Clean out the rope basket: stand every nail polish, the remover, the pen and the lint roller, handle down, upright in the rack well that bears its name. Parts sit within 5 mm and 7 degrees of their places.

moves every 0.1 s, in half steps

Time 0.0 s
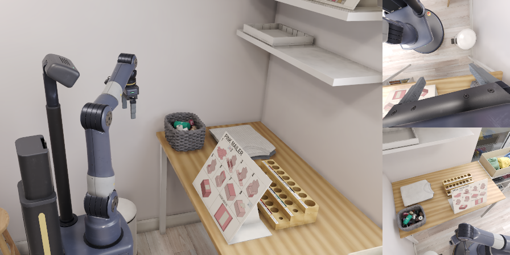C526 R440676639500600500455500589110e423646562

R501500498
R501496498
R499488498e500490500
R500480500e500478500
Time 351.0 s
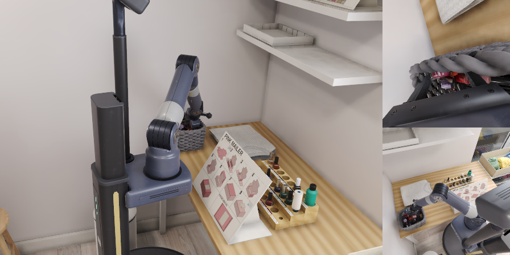C526 R511742750490578562530562427082e503627667

R500500500
hold
hold
R499498498502500499495
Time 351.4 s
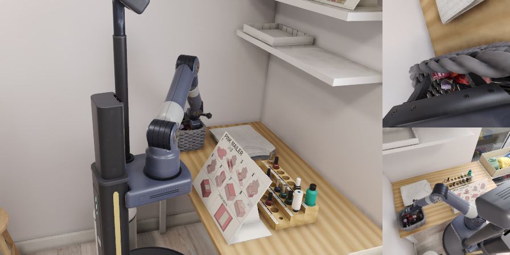C526 R511742750490578562530562427082e503627667

hold
R499498498500500500495
hold
R499498498500500500495
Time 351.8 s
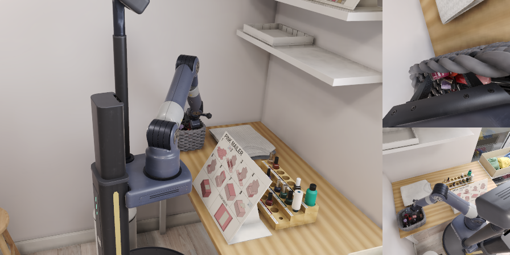C526 R511742750490578562530562427073e503627667

hold
R499500498500500500495
R499500498
R499502498500500500495
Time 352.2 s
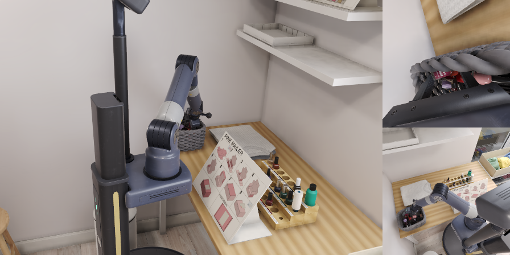C526 R511741750490578562530562427064e503627667

hold
R501504498500500500495
hold
R501506498500500500495
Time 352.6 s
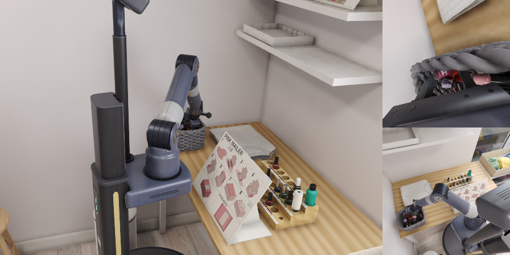C526 R511741750490578562530562427057e503626666

R500504500
R500504500500500500495
hold
hold
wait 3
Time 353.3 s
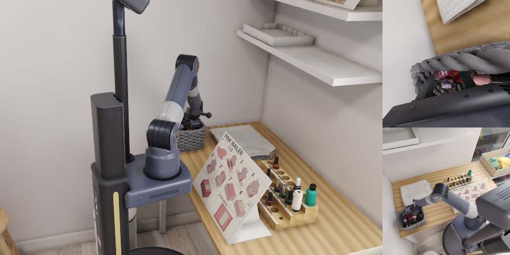C526 R511741750490578562530562427057e503627667

hold
hold
hold
hold
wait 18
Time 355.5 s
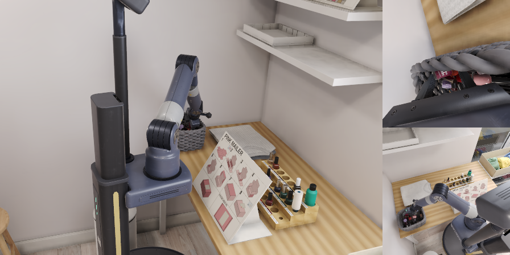C526 R511741750490578562530562427057e503627667

hold
hold
hold
hold
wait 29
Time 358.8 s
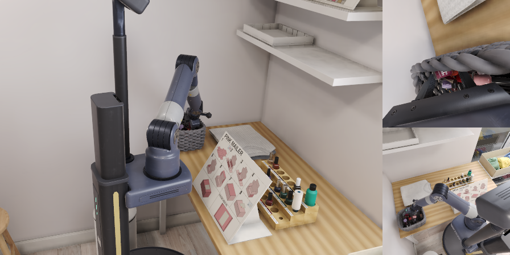C526 R511741750490578562530562427057e503627667

hold
hold
hold
hold
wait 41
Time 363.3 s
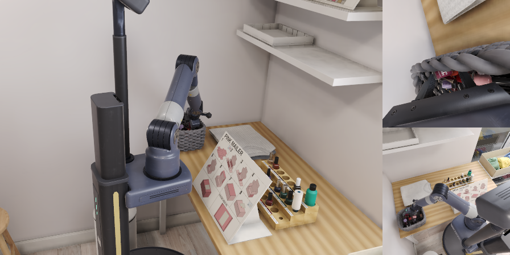C526 R511741750490578562530562428057e503627667

R499498498500500500500
hold
R499502498500500500495
hold
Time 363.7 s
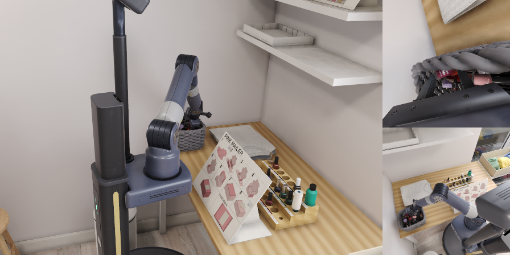C526 R511741750490578562530562427052e503626666

R501502498500500500529
hold
R500500500
hold
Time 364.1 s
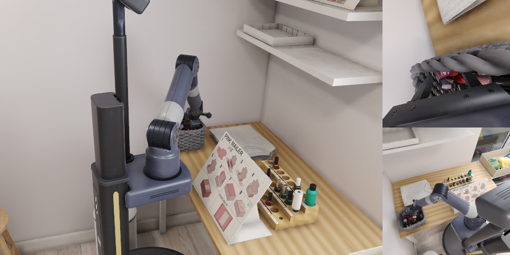C526 R511741750490578562530562427074e503627667

hold
hold
hold
R501498496
R500498492
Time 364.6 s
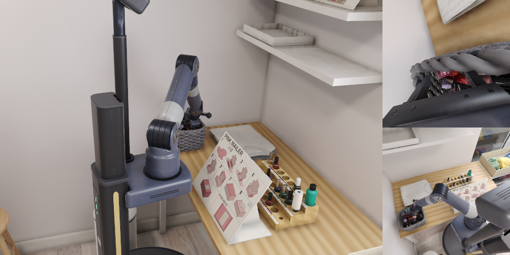C526 R511741750490578562530562427082e503627667

R499494490
R501488487
R499484484
R497482482
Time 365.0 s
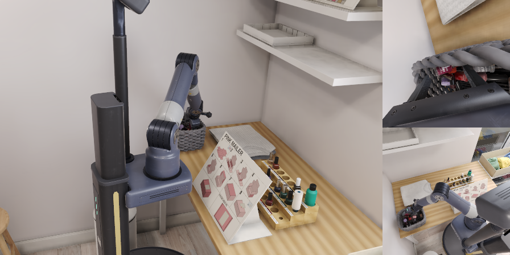C526 R511739748490578562530562427082e503624665

R493480481
R488480479
R483480478
R481480476
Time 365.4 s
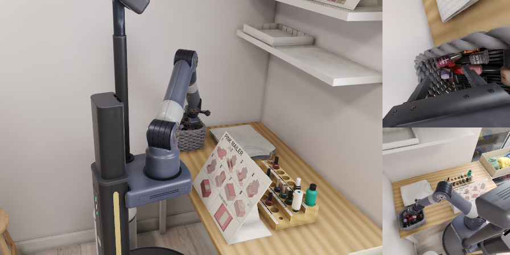C526 R508735743490578562530562427082e501619662

R481484478
R484488482
R490490486
R493494491
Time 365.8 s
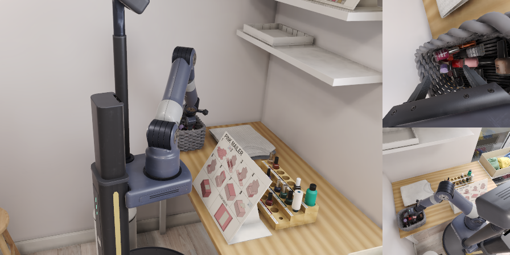C526 R505732740490578562530562427082e499616659

R497496497
hold
hold
R501498498498498501500
R501498496498496499503
